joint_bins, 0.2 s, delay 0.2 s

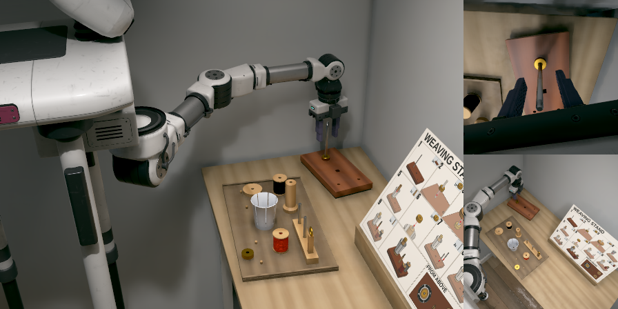R joints -57 95 96 52 83 88 81, 818 354 952, 0 0 -100, 97 25 0, 45. Torso joints 679. Base. Camera 223 -1185 1857, 16 85 -51, 98 -21 -4

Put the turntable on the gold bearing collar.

111 135 124 158 124 130 110 119 128 128 128 128
